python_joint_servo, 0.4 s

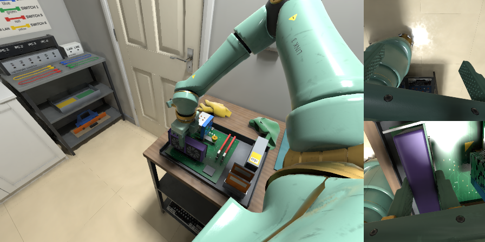R joints -47 136 19 115 -92 48 23, 411 -322 100, 0 0 -100, 24 -97 0, 33. L joints 53 127 -63 127 127 -80 -63, 222 519 218, 1 0 -100, 100 0 1, 110. Torso joints 344. Base. Head -41 43. Camera 126 -55 566, 55 -48 -68, -66 -75 0
right.servo_j([-0.812, 2.368, 0.328, 2.013, -1.607, 0.844, 0.403])
right.gripper.move(0.033)
left.servo_j([0.933, 2.213, -1.101, 2.217, 2.219, -1.399, -1.107])
left.gripper.move(0.110)
torso.move(0.344)
base.move(0.000, 0.000, 0.000)
head.move(-0.720, 0.749)

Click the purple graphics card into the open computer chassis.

right.servo_j([-0.829, 2.371, 0.328, 2.010, -1.618, 0.831, 0.418])
right.gripper.move(0.023)
left.servo_j([0.933, 2.214, -1.102, 2.217, 2.218, -1.399, -1.108])
